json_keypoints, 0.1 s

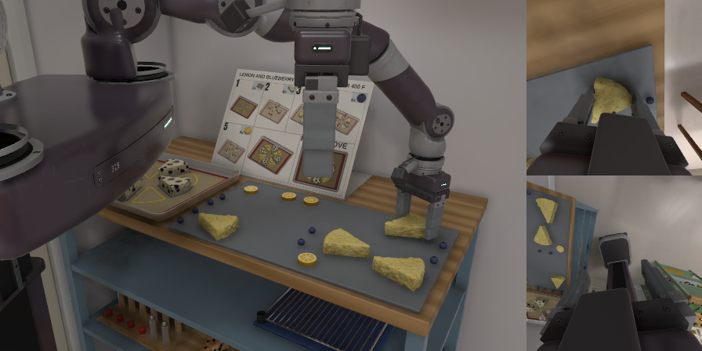R 349 -33 325, 0 0 -100, 0 -100 0, 94. L 562 369 29, -1 0 -100, 61 -79 0, 66. Base. Camera 342 -503 480, -10 92 -37, 99 11 -1
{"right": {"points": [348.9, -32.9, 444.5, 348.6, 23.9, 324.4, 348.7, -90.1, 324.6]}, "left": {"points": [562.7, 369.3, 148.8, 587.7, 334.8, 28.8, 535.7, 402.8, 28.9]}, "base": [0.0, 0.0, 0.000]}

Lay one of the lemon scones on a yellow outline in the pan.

{"right": {"points": [348.8, -33.1, 444.6, 348.7, 23.8, 324.6, 348.7, -90.2, 324.6]}, "left": {"points": [563.5, 369.0, 168.3, 586.0, 338.0, 48.3, 539.2, 399.0, 48.4]}, "base": [0.0, 0.2, 0.000]}
